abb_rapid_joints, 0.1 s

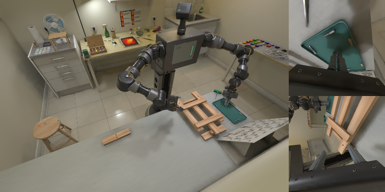R joints 89 56 -111 112 -36 36 -66, 409 -192 191, -28 77 -57, 50 -39 -77, 70. L joints 66 58 -97 107 -39 -19 84, 504 305 30, 33 -30 -89, 67 74 0, 5. Torso joints 787. Base. Camera 921 -689 975, -64 26 -73, 40 92 -2
T_ROB_R: MoveAbsJ [88.9,56.1,-110.7,111.6,-35.5,36.0,-66.4], vmax, fine, tool0;
T_ROB_R: g_MoveTo 70.5;
T_ROB_L: MoveAbsJ [65.9,57.8,-96.6,106.7,-38.8,-19.1,83.8], vmax, fine, tool0;
T_ROB_L: g_MoveTo 5.0;
Set_torso [787.1];
Set_base [0.0,0.0,0.0];

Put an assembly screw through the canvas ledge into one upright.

T_ROB_L: MoveAbsJ [70.6,59.3,-95.3,111.1,-44.7,-18.4,88.6], vmax, fine, tool0;
T_ROB_L: g_MoveTo 0.0;
